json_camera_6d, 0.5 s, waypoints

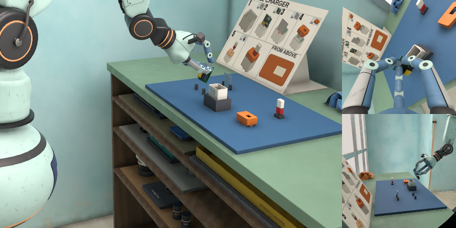R 104 -142 1497, 73 39 56, -51 86 6, 13, tips 0 -14 146, 13 7 146, -13 7 146. Base. Camera 545, 2 -93 -36
{"arm": {"position": [0.104, -0.142, 1.497], "rotation": [0.459, 0.328, -0.825, -0.505, 0.861, 0.061], "gripper": 0.013, "thumb": [0.000, -0.014, 0.146], "index": [0.013, 0.007, 0.146], "middle": [-0.013, 0.007, 0.146]}, "base": [0.000, 0.000, 0.000]}

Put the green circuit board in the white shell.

{"arm": {"position": [0.113, -0.140, 1.491], "rotation": [0.452, 0.329, -0.829, -0.390, 0.909, 0.148], "gripper": 0.000, "thumb": [0.000, -0.009, 0.144], "index": [0.004, 0.003, 0.141], "middle": [-0.003, 0.003, 0.141]}, "base": [0.000, 0.000, 0.000]}
